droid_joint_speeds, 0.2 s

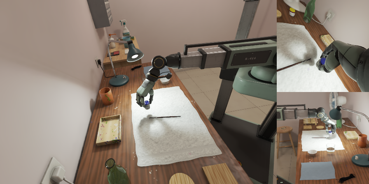R joints 53 91 79 80 24 -62 -43, 498 -462 78, 0 -1 -100, 96 -26 0, 25, tips 15 26 124, 21 65 126, 3 66 125, -12 60 122. Torso joints 507. Camera 914 -93 567, -57 -58 -58, -63 77 -14

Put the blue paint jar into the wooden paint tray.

[-0.24, -0.02, 0.112, 0.112, -0.21, 0.16, 0.23, 0.89, 0.000, 0.000, 0.000, 0.000, 0.000, 0.000, 0.000, 0.000, 0.000, 0.000, 0.000, 0.000, 0.000]
